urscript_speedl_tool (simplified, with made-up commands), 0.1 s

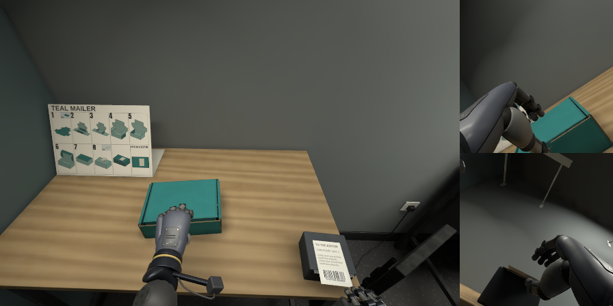R 278 578 157, -20 8 98, -2 -100 8, 35, tips 15 22 124, 21 72 125, 4 72 125, -12 73 122, -28 75 109. L -112 496 321, 1 70 71, -1 71 -70, 47, tips 8 11 122, 21 -51 125, 5 -50 125, -13 -48 121, -28 -48 109. Base. Camera 1521, 0 64 77, 100 0 0

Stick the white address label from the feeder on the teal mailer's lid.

right: speedl(in_tool([-0.002, 0.000, 0.031, -0.04, -0.01, -0.05]), a=5)
right: rq_move(184)
right: set_thumb([0.000, 0.000, 0.000])
right: set_index([0.000, 0.000, 0.000])
right: set_middle([0.000, 0.000, 0.000])
right: set_ring([0.000, 0.000, 0.000])
right: set_little([0.000, 0.000, 0.000])
left: speedl(in_tool([0.000, 0.000, 0.000, 0.00, 0.00, 0.00]), a=5)
left: rq_move(132)
left: set_thumb([0.000, 0.000, 0.000])
left: set_index([0.000, 0.000, 0.000])
left: set_middle([0.000, 0.000, 0.000])
left: set_ring([0.000, 0.000, 0.000])
left: set_little([0.000, 0.000, 0.000])
set_base([0.000, 0.000, 0.00])
